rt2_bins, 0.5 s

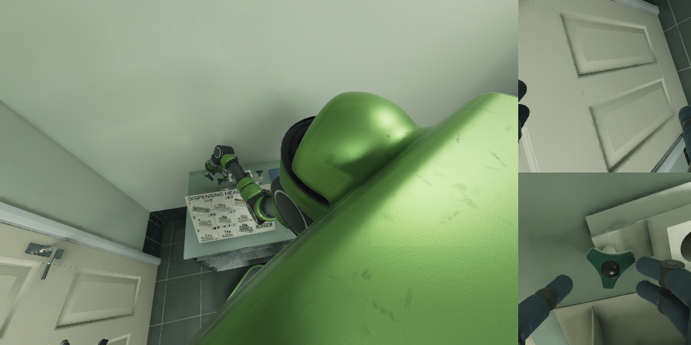R 604 -346 144, 0 0 -100, -77 -64 0, 55, tips 0 -37 145, 12 35 146, -12 35 146. L 427 422 184, 68 18 -71, -68 -18 -71, 126, tips 0 75 145, 12 -74 147, -12 -74 147. Base. Head -52 55. Camera 78 -57 994, 35 -45 -82, -79 -61 0

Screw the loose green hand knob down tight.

0 127 129 128 128 129 198 144 128 128 128 128 128 128 128 128 128 128 128 128 128 128 128 0 128 128 128 128 128 128 128 128 128 128 128 128 128 128
